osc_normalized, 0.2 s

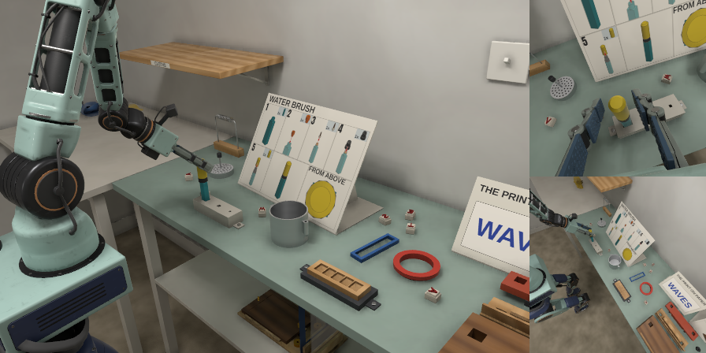R 484 170 148, 72 -12 -69, -16 -99 0, 50. Base. Camera -188 -777 638, 63 65 -43, 70 -72 -7

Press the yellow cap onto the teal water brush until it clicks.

[0.000, 0.001, 0.025, 0.000, 0.000, 0.000, 0.27, 0.000, 0.000, 0.000]
